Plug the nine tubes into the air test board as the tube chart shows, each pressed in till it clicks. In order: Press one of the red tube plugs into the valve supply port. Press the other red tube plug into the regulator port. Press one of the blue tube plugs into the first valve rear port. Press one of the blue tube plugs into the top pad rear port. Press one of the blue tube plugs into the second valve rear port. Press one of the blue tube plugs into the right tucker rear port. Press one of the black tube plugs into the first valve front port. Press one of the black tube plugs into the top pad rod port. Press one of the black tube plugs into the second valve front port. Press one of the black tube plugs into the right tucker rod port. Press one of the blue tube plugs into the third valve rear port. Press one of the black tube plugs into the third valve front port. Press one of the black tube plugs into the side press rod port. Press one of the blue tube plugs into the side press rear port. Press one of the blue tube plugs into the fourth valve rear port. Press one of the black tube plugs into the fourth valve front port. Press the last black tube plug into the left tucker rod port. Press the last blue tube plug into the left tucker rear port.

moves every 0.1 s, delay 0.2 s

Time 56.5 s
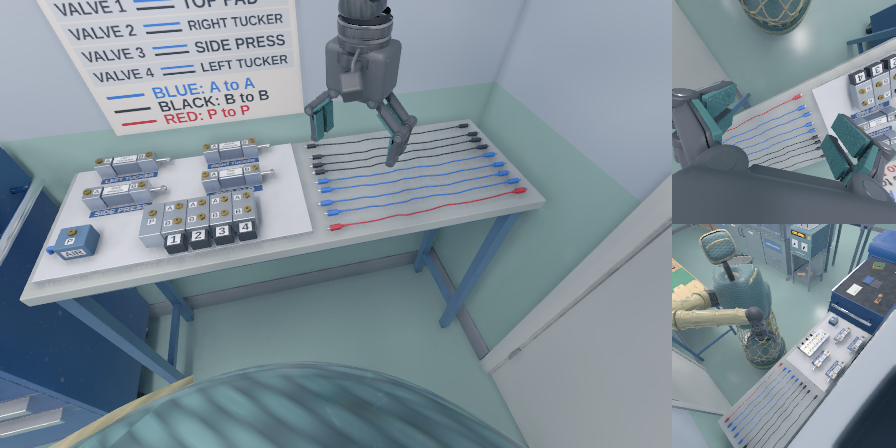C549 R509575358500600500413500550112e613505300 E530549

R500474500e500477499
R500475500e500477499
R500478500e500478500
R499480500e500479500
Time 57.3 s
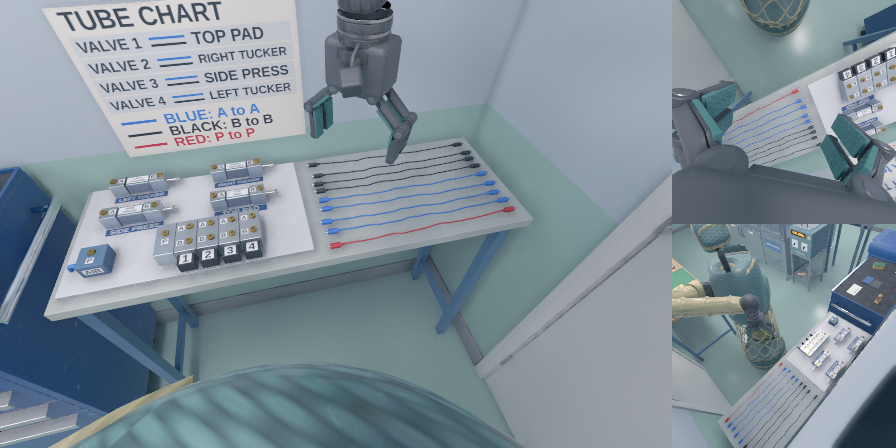C549 R509574358500600500413500550112e613504300 E530549

R500481500e500480500
R500480500e500480500
R499480499e500480500
R499479499e500480500
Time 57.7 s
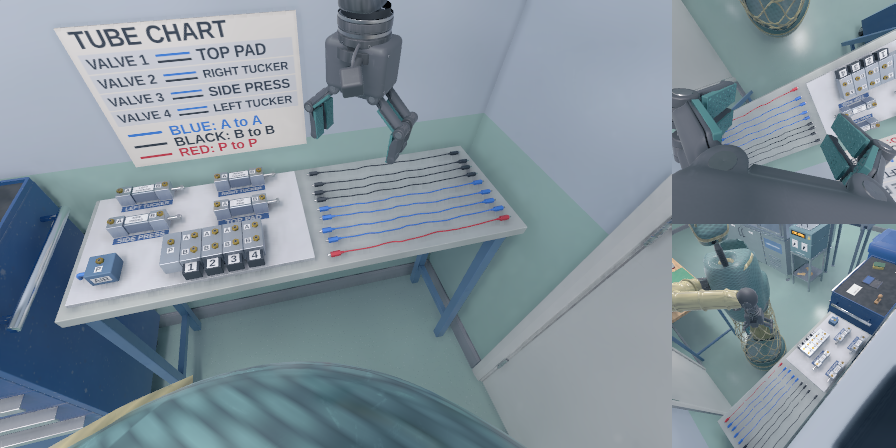C549 R509574358500600500413500550112e613504300 E530549

R500480500e500480500
R500481500e500481500
R500481500e500481500
R500482500e500481501
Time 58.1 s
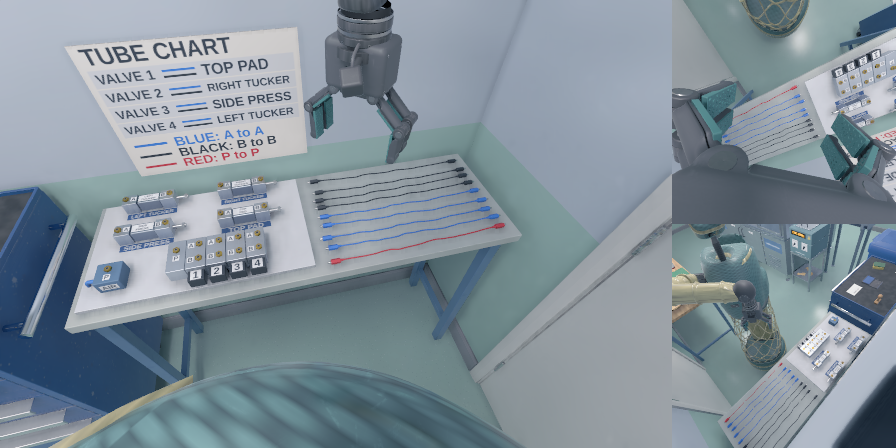C549 R509574358501600500413500550112e613504300 E530549

R500486500e500482502
R499491500e500487502
hold
hold
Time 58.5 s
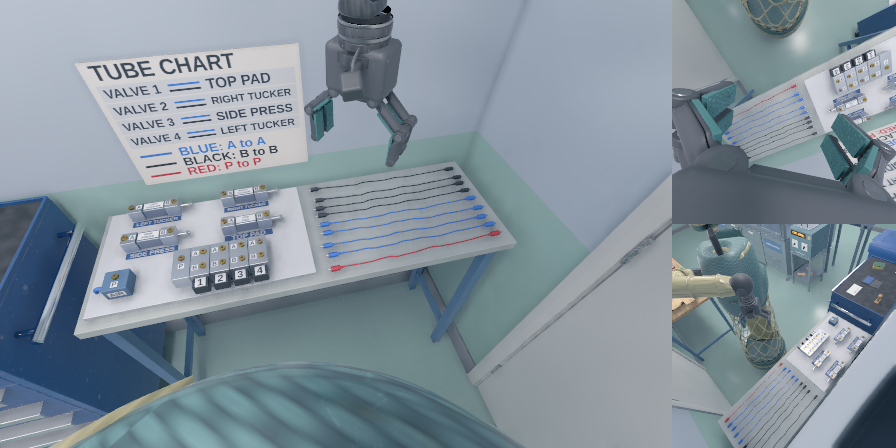C549 R509576358501600500413500550112e613505300 E530549

hold
hold
hold
B499500500
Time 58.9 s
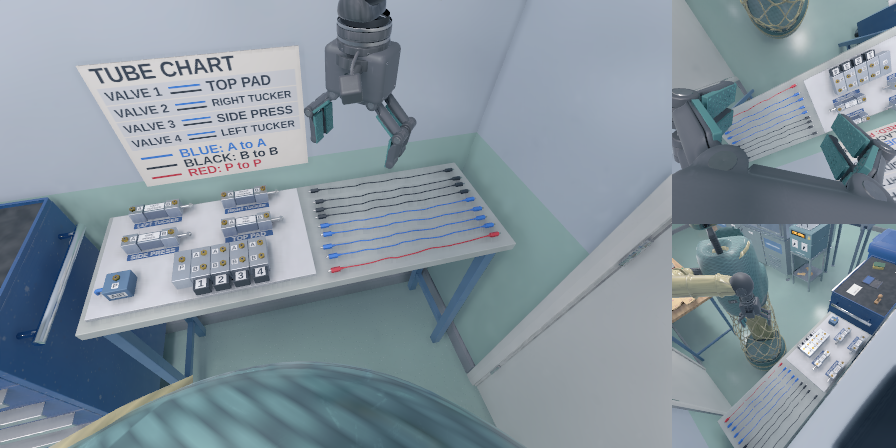C549 R509576358500600500413500550112e613504300 E530549

B492500500
B482500499
B471500498
B460500498
